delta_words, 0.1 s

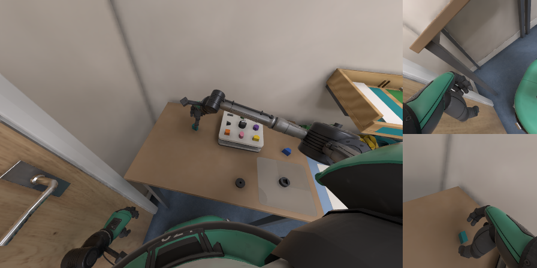R -25 475 474, -23 97 -2, -19 -2 98, 58, tips 15 7 124, 23 82 125, 6 78 125, -10 40 66, -21 39 60. L -289 707 61, -1 100 -1, -21 -1 -98, 40, tips 15 -19 125, 21 -74 125, 4 -74 125, -12 -75 122, -27 -77 109. Base. Camera 1351, 1 78 63, 100 -2 0

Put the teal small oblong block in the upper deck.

R left 1 down 1 away 2 cw 18 tipright 5 close 19t500512500i500488500m500495500r500501499l500500500 L right 0t501500499i500500500m500499500r500500500l500500500 B500500500
